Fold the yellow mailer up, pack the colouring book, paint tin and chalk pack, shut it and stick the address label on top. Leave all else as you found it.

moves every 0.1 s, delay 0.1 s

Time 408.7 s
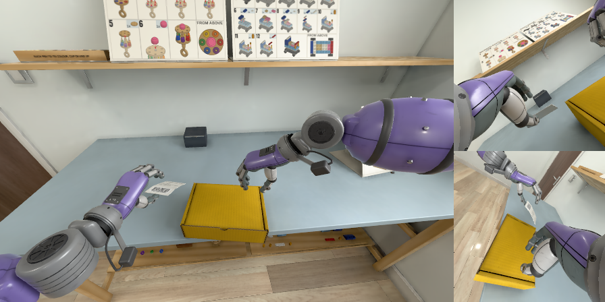C535 R522581322498600502405497531033t515523624i521571625m504571625r487572622e606524273 L450583324512571570488571430042t515482624i521425625m504425625r488424622e380564229 E500536

R540493495501507502500t500497500e523502467
R540493495501507502500t500495500i499505500m500504500r500505500e521504466
R540493494500507502500t500497500i499503500r500502500e519504465
R538492495500507502500t500495500i500505500m500505500r500505500e516506468
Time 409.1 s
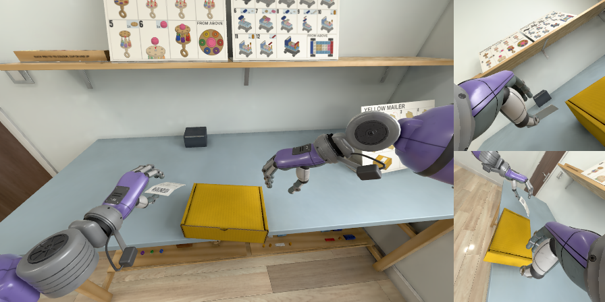C535 R539578320494600504409493541042t515518624i521576625m504576625r487576622e617526258 L450583324512571570488571430042t515482624i521425625m504425625r488424622e380564229 E500536

R535492496500507501500e512506471
R523496497
R508499499500501500500
hold
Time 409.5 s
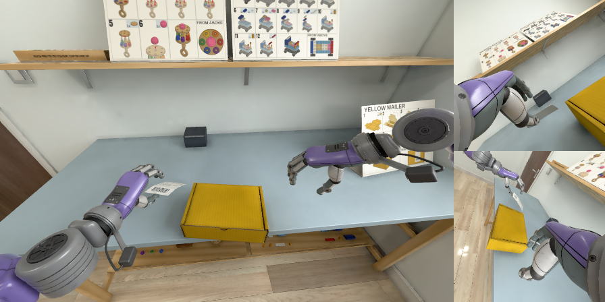C535 R553575318492600504413491549051t514514624i521580625m504580625r487581622e622527247 L450583324512571570488571430042t515482624i521425625m504425625r488424622e380564229 E500536

hold
Lt500499501
R497501497t501498500i500502500m500502500r500502500
R485506483500502501500
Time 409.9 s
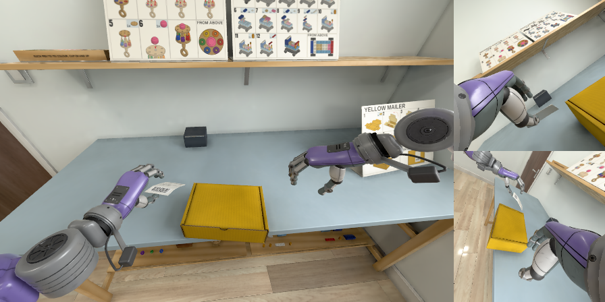C535 R553575318492600504413491549052t514514624i521580625m504581625r487581622e622528246 L450583324511571570488571430042t515482624i521425625m504425625r488424622e380564229 E500536

R472511469501503502500t500498500 Lt499500500
R466513462502503502500t500498500i500502500m501502500r500502500
R466513463501503502500t500498500i500502500
R465514472501503502500t500497500i500503500m500503500r500503500 Lt500500499
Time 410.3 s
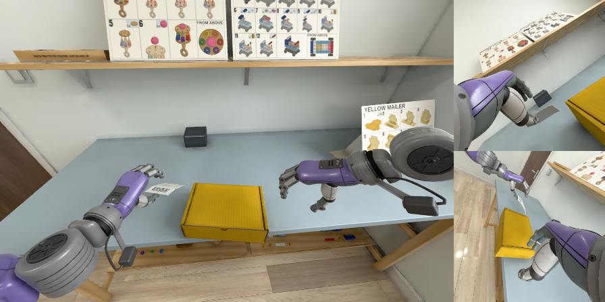C535 R543579307491599506415489552056t515511624i521582625m504583625r487583622e624529243 L450583324511571570488571430041t515481625i521425625m504425625r488424622e380564229 E500536

R463515485501502502500
R460518494501501503500t500496500i500503500m500503500r500503500e485499537
R459519499501500503500t500498500
R457520498502499503500t500496500i500503500m500503500r500503500
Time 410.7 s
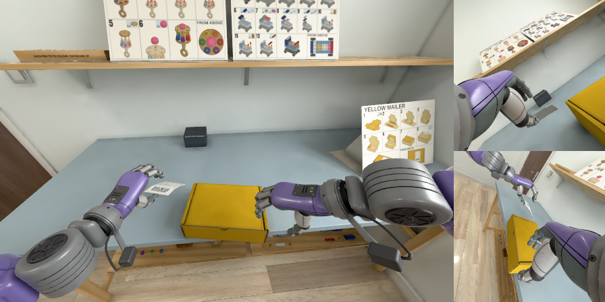C535 R527586298488599508417486554062t515508624i521586625m504586625r487586622e620530252 L450583324511571570488571430041t515481624i521425625m504425625r488424622e380564229 E500536

R457523495502499503500t500498500m500502500
R461526490502499503500t500497500i500503500m500503500r500503500 Lt501501500
R466529485502499503500
R479528484
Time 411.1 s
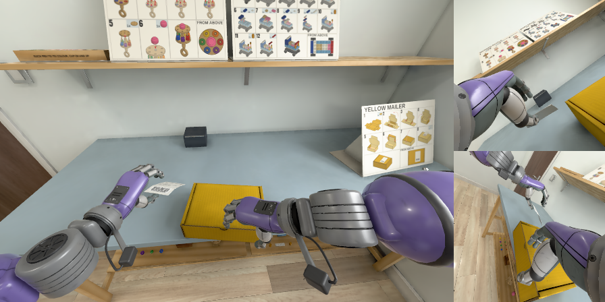C535 R508596296484598510417481552069t515505624i521589625m504589625r487589622e610538270 L450583324511571570488571430042t515481624i521425625m504425625r488424622e380564229 E500536

R492526485t500499500m500501500
R499528485e496521497
R498534484
R498534490r506496503
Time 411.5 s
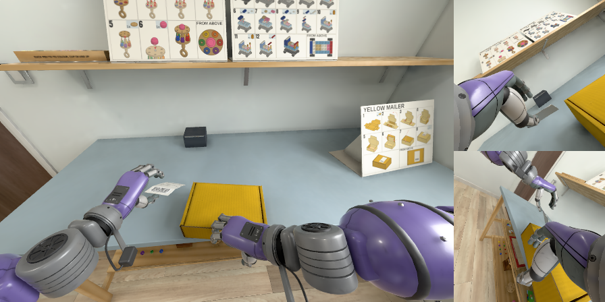C535 R502603291480597516418474551072t515503624i521590625m504590625r483596619e606550272 L450583325511571570488571430042t515482624i521425625m504425625r488424622e380564229 E500536

R499500502499500500500t500501500i500499500m500499500r506490505
R498499503498499499500r508489506 Lt500499500
R497503502497498498500r506488503
Rr506491502 Lt499499500
